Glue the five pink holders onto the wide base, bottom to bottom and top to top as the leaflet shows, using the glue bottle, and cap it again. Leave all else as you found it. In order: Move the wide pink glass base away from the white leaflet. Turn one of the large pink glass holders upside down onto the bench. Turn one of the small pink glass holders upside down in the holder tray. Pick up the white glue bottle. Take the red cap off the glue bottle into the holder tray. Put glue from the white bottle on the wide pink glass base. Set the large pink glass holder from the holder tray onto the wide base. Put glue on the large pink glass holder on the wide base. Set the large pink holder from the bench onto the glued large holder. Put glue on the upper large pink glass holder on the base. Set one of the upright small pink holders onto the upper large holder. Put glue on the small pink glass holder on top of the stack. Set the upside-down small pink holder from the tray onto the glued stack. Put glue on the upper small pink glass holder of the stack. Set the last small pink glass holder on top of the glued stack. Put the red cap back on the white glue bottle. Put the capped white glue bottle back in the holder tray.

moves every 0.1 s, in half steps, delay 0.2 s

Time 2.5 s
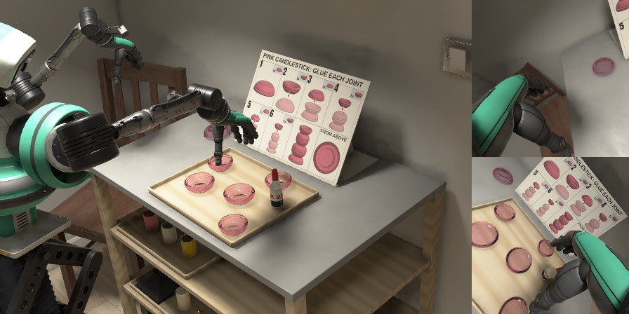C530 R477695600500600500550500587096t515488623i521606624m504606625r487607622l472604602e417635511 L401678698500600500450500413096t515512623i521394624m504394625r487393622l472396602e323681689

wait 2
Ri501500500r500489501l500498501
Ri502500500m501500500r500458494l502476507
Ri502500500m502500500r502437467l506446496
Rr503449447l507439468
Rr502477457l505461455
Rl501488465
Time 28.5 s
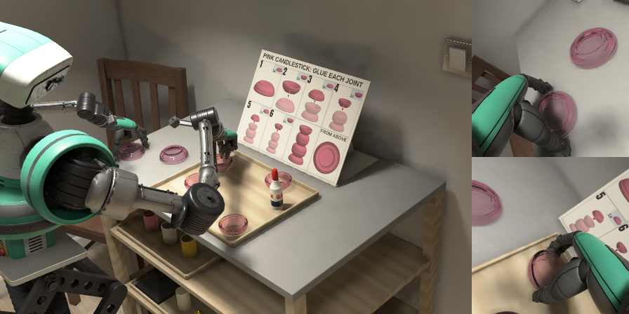C530 R464737660500600500531500595069t516503626i524586626m506586625r490540561l479539555e458706553 L392741694500600500426501433096t515511623i524397625m506394626r490460561l478460556e288688673

Rt500514500m500491499r500501498l500501498 Li500497499r500500502
Ri499492500r500501498 L499494498r500500502l501500501
R500496500t500514500l500501498 L499488498r500500502
R499486498r499501499 L500478500
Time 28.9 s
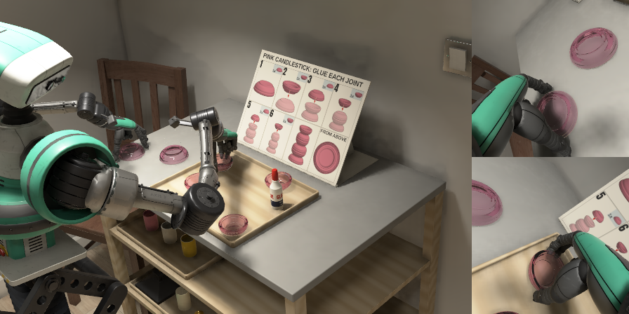C530 R464737660500600500531500595067t515503625i524585626m506586625r490540559l479540553e458706553 L392740694500600501426501433096t515512623i524398626m506394626r490460564l478460558e288688673

R500474500 L500470500l500501501
R500458509508502509500 L514458504487496498500
R498442522520506523500t501515500r500501499l500501500 L531448510470490492500
R499438535530510538500 L550452515454484487500
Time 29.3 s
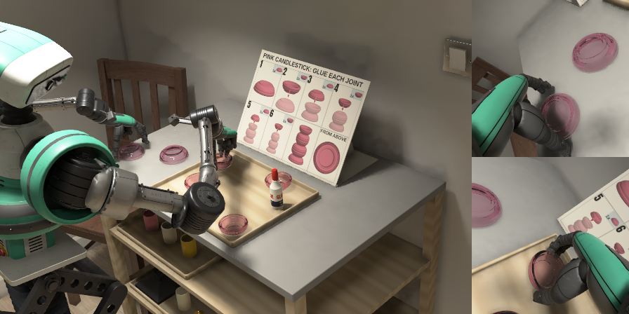C530 R464734660500600501531499595067t515503625i524585626m506585625r490541557l478541551e458705554 L392736694500600500426500433096t515512623i524394624m506394626r490460566l479461559e289688674

R501448543537510546500 L560468517441480485500
R500458546542512550500 L564478517436478483500
R496460546545512551500 L564482517435478482500
R495462544545514551500 L560484517436478481500
